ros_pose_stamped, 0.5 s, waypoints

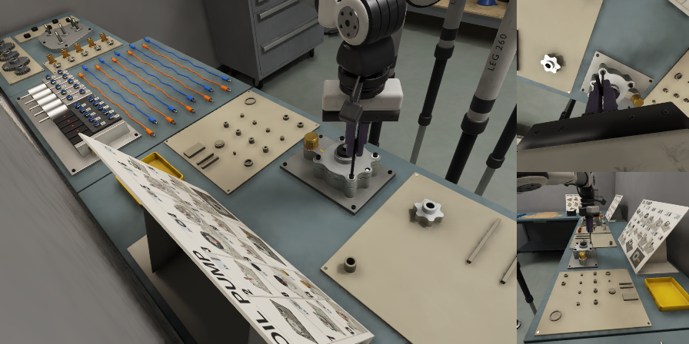R 600 208 127, 1 0 -100, 77 -64 1, 4. Base. Camera 923 521 527, -28 -65 -71, -85 51 -13
pose: {position: {x: 0.6005, y: 0.2083, z: 0.1270}, orientation: {x: 0.905, y: 0.425, z: 0.003, w: 0.002}}
gripper: {position: 0.0044}
base: {forward: 0.0000, left: 0.0000, turn_left: 0.000}

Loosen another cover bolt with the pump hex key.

pose: {position: {x: 0.6005, y: 0.2082, z: 0.1290}, orientation: {x: 0.905, y: 0.425, z: -0.004, w: 0.000}}
gripper: {position: 0.0000}
base: {forward: -0.0006, left: -0.0001, turn_left: 0.000}
